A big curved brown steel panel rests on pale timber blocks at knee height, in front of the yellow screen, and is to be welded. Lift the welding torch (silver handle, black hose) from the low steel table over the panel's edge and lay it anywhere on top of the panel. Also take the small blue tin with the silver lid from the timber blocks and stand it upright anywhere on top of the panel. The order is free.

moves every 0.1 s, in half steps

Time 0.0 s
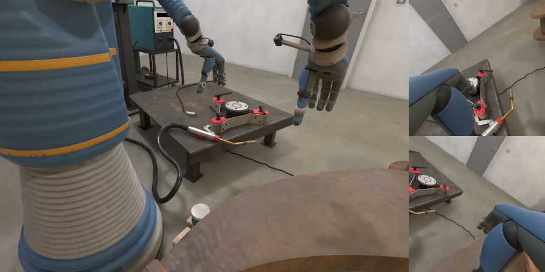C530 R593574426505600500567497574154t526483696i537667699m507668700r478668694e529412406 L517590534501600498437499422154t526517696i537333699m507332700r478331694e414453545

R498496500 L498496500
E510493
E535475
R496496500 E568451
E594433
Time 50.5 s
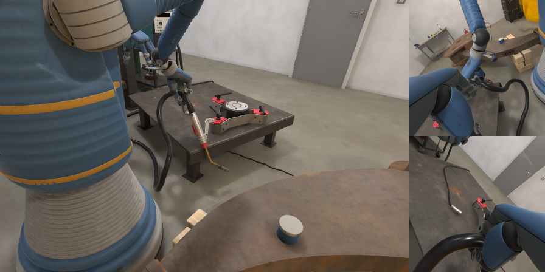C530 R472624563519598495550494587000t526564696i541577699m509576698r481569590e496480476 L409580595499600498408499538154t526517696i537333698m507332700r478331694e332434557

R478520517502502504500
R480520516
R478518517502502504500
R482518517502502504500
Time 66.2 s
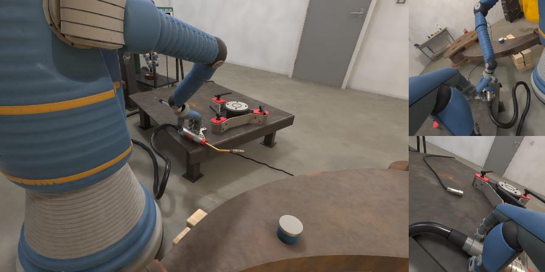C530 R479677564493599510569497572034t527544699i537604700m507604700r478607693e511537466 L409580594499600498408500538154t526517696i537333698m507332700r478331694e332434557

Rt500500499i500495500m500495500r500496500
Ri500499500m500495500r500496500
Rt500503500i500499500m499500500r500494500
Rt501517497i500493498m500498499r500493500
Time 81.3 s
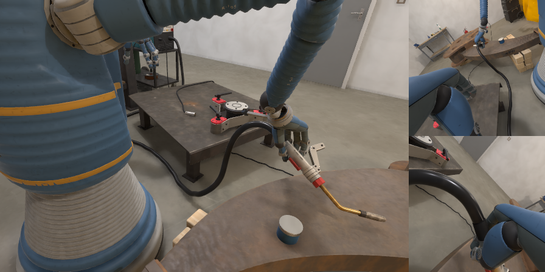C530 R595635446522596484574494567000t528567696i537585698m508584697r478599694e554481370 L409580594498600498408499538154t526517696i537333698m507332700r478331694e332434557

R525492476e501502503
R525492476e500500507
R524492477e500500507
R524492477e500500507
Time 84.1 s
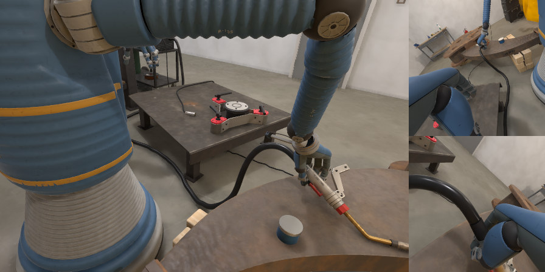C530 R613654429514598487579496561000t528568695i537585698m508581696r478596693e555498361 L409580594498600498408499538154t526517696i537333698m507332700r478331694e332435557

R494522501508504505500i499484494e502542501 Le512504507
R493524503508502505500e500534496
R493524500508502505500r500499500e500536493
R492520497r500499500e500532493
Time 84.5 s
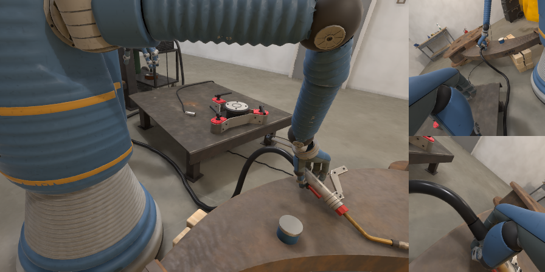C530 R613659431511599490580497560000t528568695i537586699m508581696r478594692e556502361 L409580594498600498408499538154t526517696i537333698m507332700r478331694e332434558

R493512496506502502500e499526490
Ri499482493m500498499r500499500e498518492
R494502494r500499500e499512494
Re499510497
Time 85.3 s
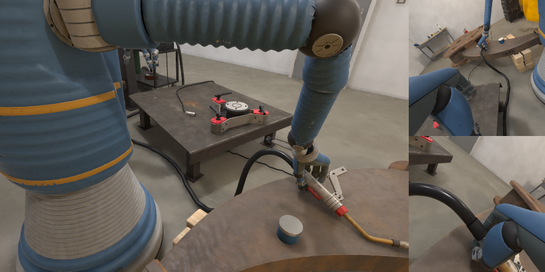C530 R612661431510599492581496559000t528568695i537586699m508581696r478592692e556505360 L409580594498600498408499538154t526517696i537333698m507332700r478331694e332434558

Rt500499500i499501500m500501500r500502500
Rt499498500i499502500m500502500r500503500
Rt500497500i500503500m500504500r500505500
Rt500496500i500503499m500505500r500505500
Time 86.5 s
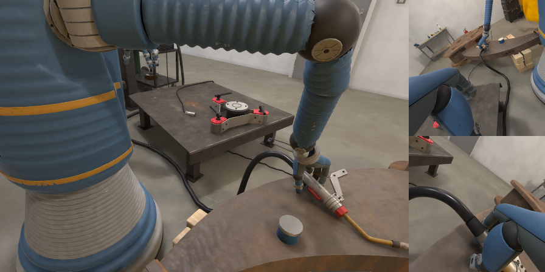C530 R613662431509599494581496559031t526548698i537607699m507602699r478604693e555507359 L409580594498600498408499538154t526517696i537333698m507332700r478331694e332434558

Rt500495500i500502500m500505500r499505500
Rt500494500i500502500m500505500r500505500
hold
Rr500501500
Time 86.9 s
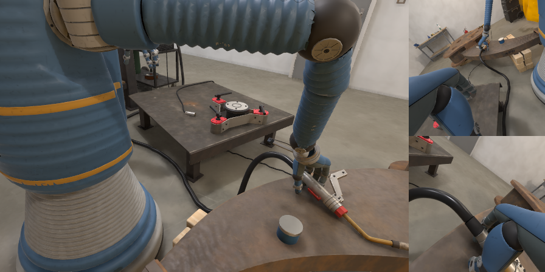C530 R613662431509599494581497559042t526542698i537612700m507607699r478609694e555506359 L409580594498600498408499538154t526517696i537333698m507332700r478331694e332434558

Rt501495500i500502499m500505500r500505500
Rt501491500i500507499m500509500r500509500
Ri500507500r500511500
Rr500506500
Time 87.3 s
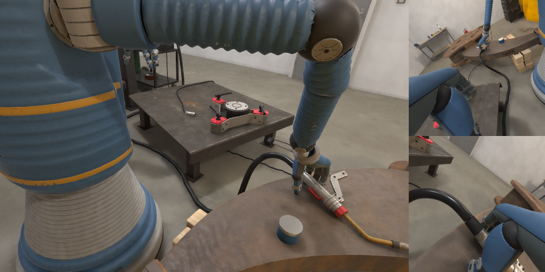C530 R613662431509599494581496559058t527535698i537622699m507615699r478618694e555506359 L409580594498600498408499538154t526517696i537333698m507332700r478331694e332434558

Rr500501500
Ri499496500r500498500
Ri499494500
Ri500493500r500498500
Ri500492500
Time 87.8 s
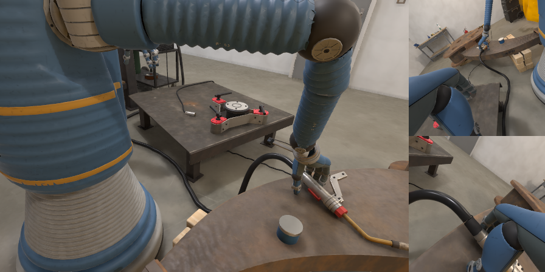C530 R613662431509599494581496559061t527533698i537622700m507617699r478619694e555506359 L409580594498600498408499538154t526517696i537333698m507332700r478331694e332434558

Ri500492500
hold
Ri500493499
hold
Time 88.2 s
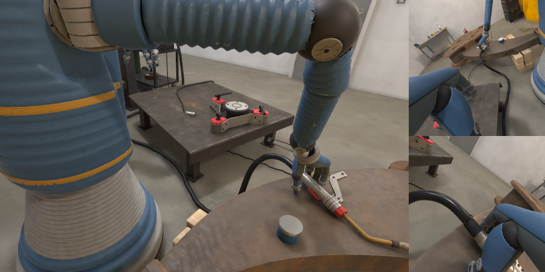C530 R613662431509599494581496559059t527533698i537618700m507617699r478618694e555506359 L409580594498600498408499538154t526517696i537333698m507332700r478331694e332434558

R490500496t500497500i500497499m500503500r500503500
R491500499502502501500
R491500504502504501500t500495500i500502500m500505500r500505500
R490500508502508501500i500502500
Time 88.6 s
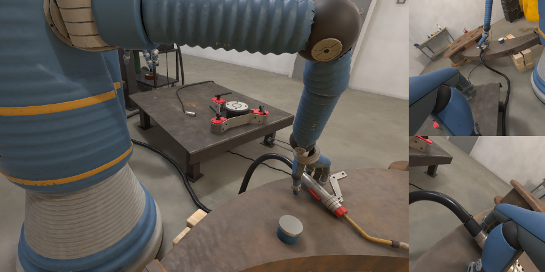C530 R613662431509599494581496558064t526530698i537620699m507620699r478621694e555507359 L409580594498600498408499538154t526517696i537333698m507332700r478331694e332434558

R490500512502508501500t500494500i500505500m500506500r500505500
R490500515502510501500i500504500m500504500
R489500517502510501500t500494500i500505500m500505500r500506500
R490500515502510501500r500504500
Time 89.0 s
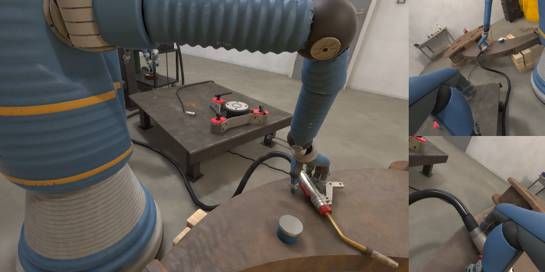C530 R613662434508600494584496553078t526524698i537629700m507626700r478626694e556506363 L409580594498600498408499538154t526517696i537333698m507332700r478331694e332434558

R490498515503510502500t500495500i500504500m500505500r500506500
R490498515503508502500
R493500515503508502500t500494500i500504500m500506500r500507500
R492498516502508501500
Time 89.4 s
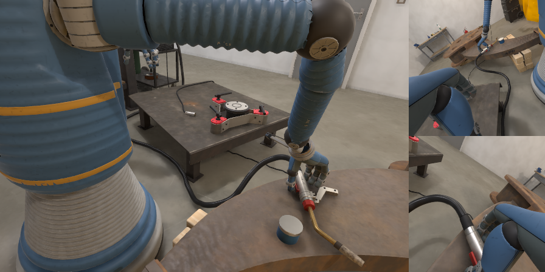C530 R612662437507600496587496548088t526519698i537634700m507631700r478633694e556507365 L409580594498600498408499538154t526517696i537333698m507332700r478331694e332434558

R495498516502510501500t500494500i500505500m500506500r500505500
R497496517502510501500i500502500
R498496515502510501500
R497496512
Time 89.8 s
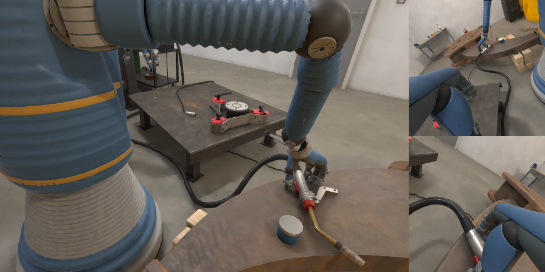C530 R611663440505600496590497543098t526513698i537637700m507637699r478637694e557507368 L409580594498600498408499538154t526517696i537333698m507332700r478331694e332434558

R497496508502504501500
R498496503500502500500
hold
hold
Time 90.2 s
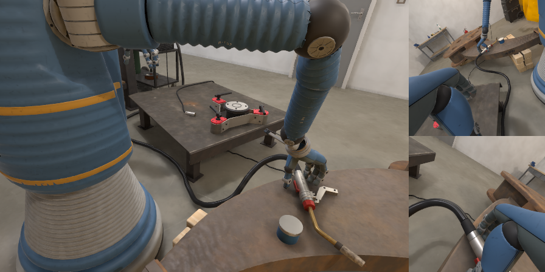C530 R611663441505600497591497541098t526513698i537637700m507637699r478637694e557507369 L409580594498600498408499538154t526517696i537333698m507332700r478331694e332434558

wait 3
Ri501499500
hold
hold
Rt500492500i500508500m500508500r500508500
Ri500510500
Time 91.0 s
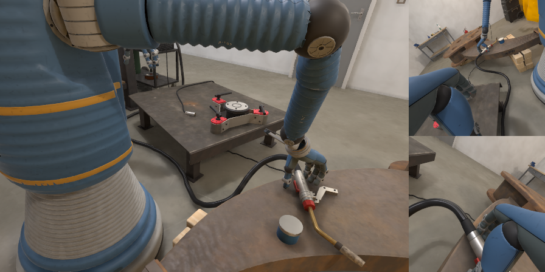C530 R611663441505600497591497541106t526509698i538641700m507641700r478642694e557507369 L409580594498600498408499538154t526517696i537333698m507332700r478331694e332434558

Ri500510500
Ri499503500
Ri499499500
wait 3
R497482501
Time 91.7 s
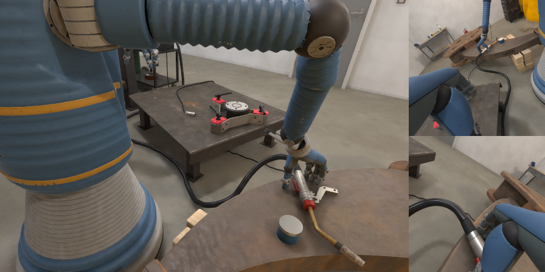C530 R611663441505600497591497541115t526505698i537645700m507645699r478645694e557507369 L409580594498600498408499538154t526517696i537333698m507332700r478331694e332434558

R498466499
R498440499
R497424498
R498414499
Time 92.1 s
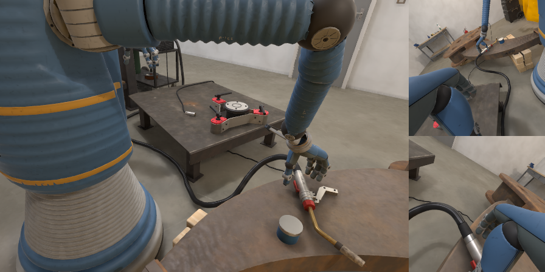C530 R611655441506600497591496541115t526505698i537645700m507645699r478645694e556501366 L409580594498600498408499538154t526517696i537333698m507332700r478331694e332434558

R496412500t500496500i500503500m500504500r500504500
R494412498499498502500t500488500i500512500m500512500r500513500
R489412495t501485501i500515501m500520500r500519500
R486410491499496502500t500484499i500513500m500518500r500514500
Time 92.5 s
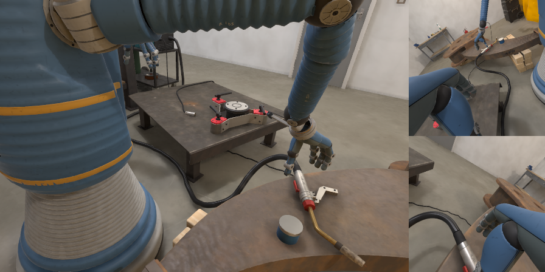C530 R610641441506600498591495542138t526493698i537658700m507657700r478658694e555490361 L409580594498600498408499538154t526517696i537333698m507332700r478331694e332434558

R483410489498496503500t500489498i500507499r500511500e484430488
R483412489498494503500i500505499e482426491
R482412491498494503500i500504499e481426497
R482414491498494503500t500499500i500503499e479418508
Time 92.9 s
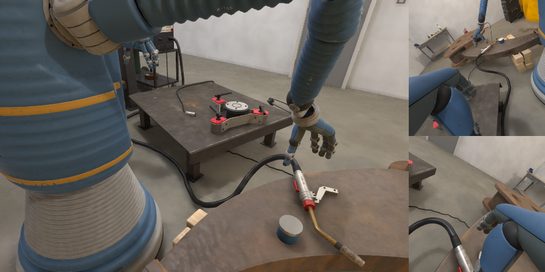C530 R608627439506600498589495545154t526483696i537664700m507667700r478669694e551480355 L409580594498600498408499538154t526517696i537333698m507332700r478331694e332434558

R482412491498494503500e476416511
R482412491498494503500e473412516
R482410491499494502500e470408521
R483410489499494502500e468406527
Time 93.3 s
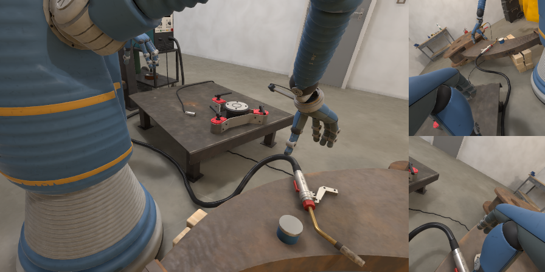C530 R605613438506600500588495548154t526482696i537667699m507667700r478669694e546468352 L409580594498600498408499538154t526517696i537333698m507332700r478331694e332435558

R483412489e466404535
R486424491498496503500e469414537
R489440491e474430541
R493464493e485454538
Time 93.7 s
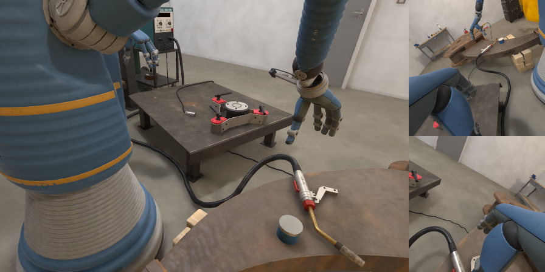C530 R603600437505600500586495550154t526482696i537667699m507667700r478669694e541455352 L409580594498600498408499538154t526517696i537333698m507332700r478331694e332434558

Re493472533
hold
hold
R498494499
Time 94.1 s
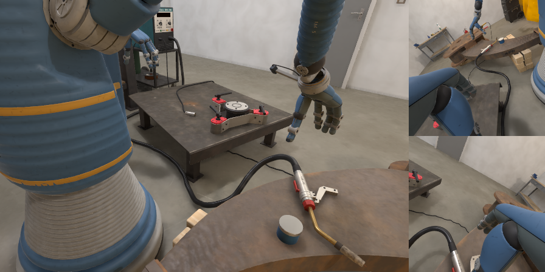C530 R602599436504600499587497550154t526482696i537667699m507667700r478669694e539452354 L409580594498600498408499538154t526517696i537333698m507332700r478331694e332434558

hold
hold
hold
hold
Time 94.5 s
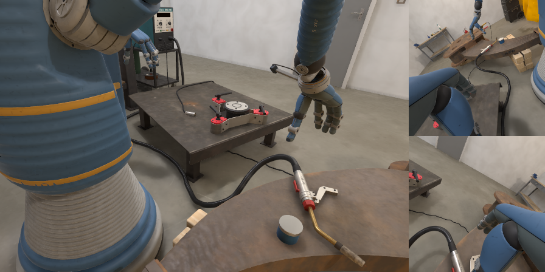C530 R602598436504600499587497550154t526482696i537667699m507667700r478669694e539451355 L409580594498600498408499538154t526517696i537333698m507332700r478331694e332434558

hold
hold
hold
hold
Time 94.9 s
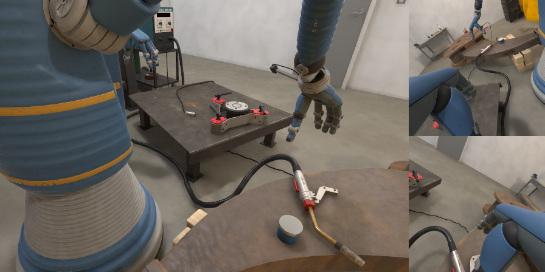C530 R602598436504600499587497550154t526482696i537667699m507667700r478669694e539451355 L409580594498600498408499538154t526517696i537333698m507332700r478331694e332434558

hold
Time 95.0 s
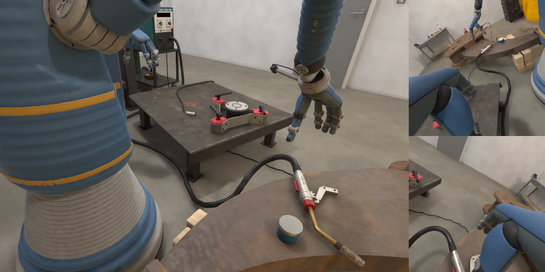C530 R602598436504600499587497550154t526482696i537667699m507667700r478669694e539451355 L409580594498600498408499538154t526517696i537333698m507332700r478331694e332434558

hold
hold
hold
hold
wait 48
done
